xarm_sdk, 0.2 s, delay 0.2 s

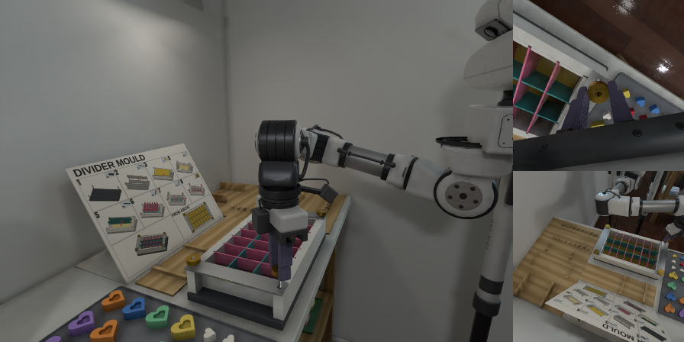R 556 298 113, 0 0 -100, -70 71 0, 27. Base. Camera 401 711 397, 42 -88 -24, -91 -42 -3
arm.set_servo_cartesian([555.6, 297.8, 113.1, 179.9, 0.1, -135.5])
arm.set_gripper_position(210)
base.move(0.0, 0.0, 0.0)

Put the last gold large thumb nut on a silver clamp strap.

arm.set_servo_cartesian([554.1, 297.3, 110.5, 179.9, 0.2, -135.5])
arm.set_gripper_position(165)
